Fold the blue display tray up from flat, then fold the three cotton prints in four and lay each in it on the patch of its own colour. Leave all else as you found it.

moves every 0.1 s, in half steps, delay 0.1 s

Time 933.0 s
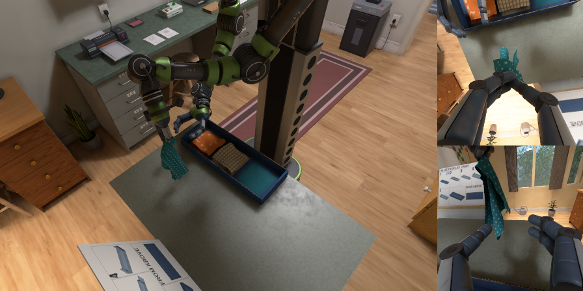C550 R455693429445509417417500555061t500461645i512538646m488538646e504640550 L448660393500600500547500412000t500507644i512499645m488496647e516622440

hold
hold
hold
hold
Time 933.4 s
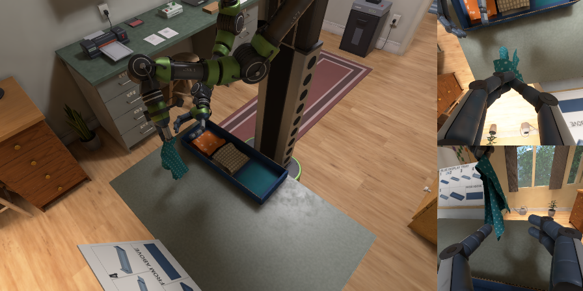C550 R455693429445509417417500555061t500461645i512538646m488538646e504640550 L448660393500600500547500412000t500507644i512499645m488496647e516622439

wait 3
R488504492499492508500t500503500i500498500m500498500
R479506481499486517500t500511500i500489500m500489500
R471508472497480524500t500512500i500488500m500488500
R468510469496478527500t500512500i500488500m500488500
R467510468496476527500t500503500i500498500m500498500
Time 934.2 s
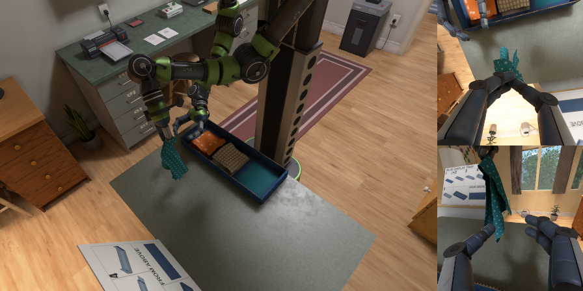C550 R452694426451503413413493549041t500471645i512529646m488529646e500641543 L448660393500600500547500412000t500507644i512499645m488496647e516622439

R467508468496476527500t500513497i500491498m500490498
R468508469496476527500t500501500i500499500m500499500
R470508468498478528500t500512497i500491498m500490498
R469510466498478528500t500497501i500500501m500501501
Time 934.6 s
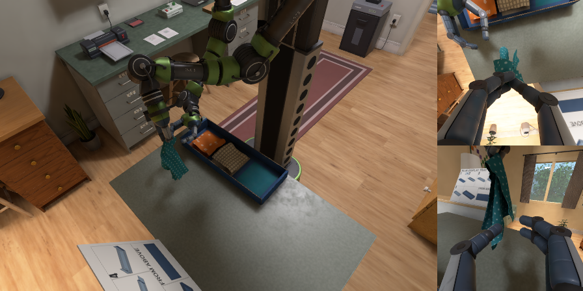C550 R447695420464494407409479536026t500479644i512522645m488522646e492641532 L448660393500600500547500412000t500507644i512499645m488496647e516622440

R468510469498478525500t500505499i500496500m500496500
R476508478499484517500t500494502i500503501m500503501
R485504489501490510500i500502501
Rm500503501
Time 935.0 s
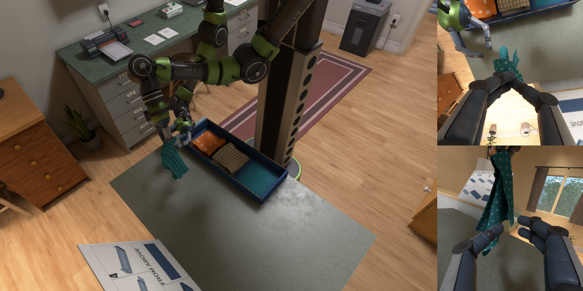C550 R443695415474489404409469529024t500479644i512521646m488521646e483639523 L448660393500600500547500412000t500507644i512499645m488496647e516622440

hold
hold
hold
hold
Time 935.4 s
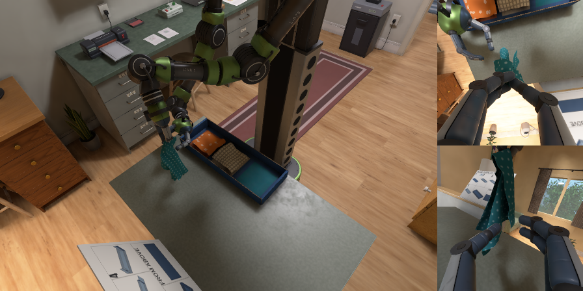C550 R443695415475489404409468527030t500476645i512523647m488523647e482639523 L448660393500600500547500412000t500507644i512499645m488496647e516622440

hold
R498504501
hold
R500504503
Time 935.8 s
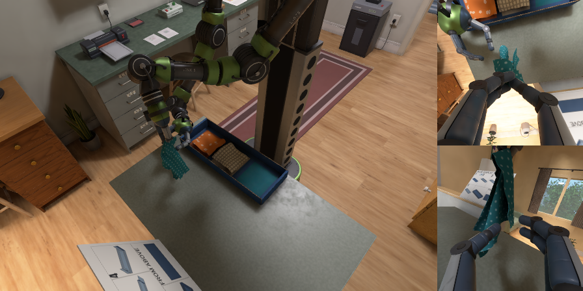C550 R443695415475490404409468527030t500476645i512523647m488523647e482639523 L448660393500600500547500412000t500507644i512499645m488496647e516622440

hold
hold
hold
hold
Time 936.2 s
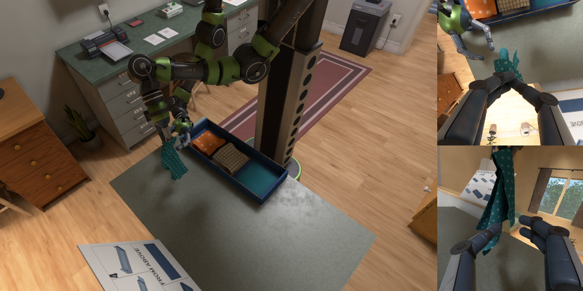C550 R443696415475490404409468527030t500476645i512523647m488523647e482639523 L448660393500600500547500412000t500507644i512499645m488496647e516622440

hold
hold
hold
hold
